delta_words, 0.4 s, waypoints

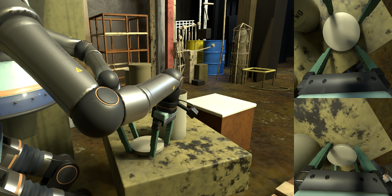R 34 338 590, -14 99 11, -56 1 -83, 80. L -62 341 630, 31 95 -7, -23 0 -97, 80. Camera 357, -1 28 96, 100 3 0

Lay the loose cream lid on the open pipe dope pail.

R left 10 up 42 away 6 tipaway 1 ccw 1 tipleft 2 L right 10 up 46 near 1 tipright 2
